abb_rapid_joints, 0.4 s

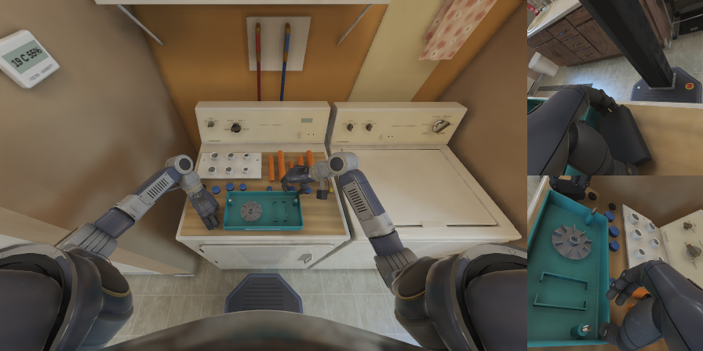R joints 52 31 -67 95 56 -79 -45, 452 -115 1029, 0 0 -100, 39 92 0, 30, tips 15 24 124, 24 70 126, 6 70 125, -10 41 64, -21 39 58. L joints 55 50 -89 75 83 -99 -118, 368 220 961, 0 0 -100, 78 63 0, 74, tips 15 -3 125, 24 -92 126, 6 -92 125, -10 -40 60, -21 -40 55. Torso joints 777. Base. Head 0 55. Camera 106 1 1627, 57 0 -82, 0 -100 0
T_ROB_R: MoveAbsJ [51.6,31.3,-67.1,94.9,56.2,-79.4,-44.5], vmax, fine, tool0;
T_ROB_R: g_MoveTo 30.5;
T_ROB_R: Set_thumb [15.2,24.1,124.0];
T_ROB_R: Set_index [24.1,69.5,125.6];
T_ROB_R: Set_middle [6.3,69.6,125.0];
T_ROB_R: Set_ring [-9.7,41.2,64.2];
T_ROB_R: Set_little [-21.1,39.0,57.6];
T_ROB_L: MoveAbsJ [55.2,49.6,-88.9,75.1,82.7,-99.1,-118.0], vmax, fine, tool0;
T_ROB_L: g_MoveTo 74.1;
T_ROB_L: Set_thumb [14.9,-3.0,125.1];
T_ROB_L: Set_index [23.7,-92.0,125.8];
T_ROB_L: Set_middle [6.0,-92.2,125.3];
T_ROB_L: Set_ring [-9.6,-40.1,60.1];
T_ROB_L: Set_little [-20.8,-39.9,54.6];
Set_torso [777.1];
Set_base [0.0,0.0,0.0];
Set_head [0.0,55.0];

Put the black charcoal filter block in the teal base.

T_ROB_R: MoveAbsJ [56.0,40.2,-61.0,80.6,68.5,-84.5,-64.1], vmax, fine, tool0;
T_ROB_R: g_MoveTo 30.2;
T_ROB_R: Set_thumb [15.4,24.7,124.1];
T_ROB_R: Set_index [24.1,69.6,125.5];
T_ROB_R: Set_middle [6.2,69.0,124.9];
T_ROB_R: Set_ring [-9.7,40.2,65.2];
T_ROB_R: Set_little [-21.1,39.0,59.6];
T_ROB_L: MoveAbsJ [46.3,59.9,-87.5,83.1,94.6,-101.3,-107.9], vmax, fine, tool0;
T_ROB_L: g_MoveTo 59.2;
T_ROB_L: Set_thumb [16.1,-33.9,122.3];
T_ROB_L: Set_index [22.8,-77.5,126.7];
T_ROB_L: Set_middle [5.9,-76.8,123.4];
T_ROB_L: Set_ring [-9.6,-40.1,57.9];
T_ROB_L: Set_little [-21.1,-40.8,51.9];
Set_torso [778.3];
Set_base [0.1,-0.1,0.0];
Set_head [-0.1,54.9];
